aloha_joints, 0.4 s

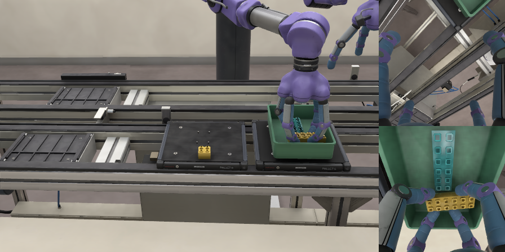R joints 66 -7 25 27 -104 17, 815 -183 78, 10 -4 -99, 93 36 8, 43, tips 0 -32 179, 45 5 181, 4 31 181, -26 6 181. L joints 60 -16 55 58 -156 145, 732 87 210, 0 0 -100, -37 -93 0, 195, tips 0 110 179, 110 0 179, 0 -110 179, -110 0 179. Camera 1652 -776 652, -83 28 -48, 34 94 -3
[1.040, -0.277, 0.968, 1.008, -2.717, 2.527, 1.00, 0.000, 0.110, 0.179, 0.110, 0.000, 0.179, 0.000, -0.110, 0.179, -0.110, 0.000, 0.179, 1.155, -0.116, 0.436, 0.469, -1.810, 0.302, 0.22, 0.000, -0.032, 0.179, 0.045, 0.005, 0.181, 0.004, 0.031, 0.181, -0.026, 0.006, 0.181]

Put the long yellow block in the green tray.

[1.040, -0.277, 0.968, 1.008, -2.717, 2.527, 1.00, 0.000, 0.110, 0.179, 0.110, 0.000, 0.179, 0.000, -0.110, 0.179, -0.110, 0.000, 0.179, 1.171, -0.115, 0.386, 0.449, -1.763, 0.283, 0.15, 0.000, -0.022, 0.174, 0.036, 0.008, 0.178, 0.008, 0.020, 0.176, -0.014, -0.004, 0.175]
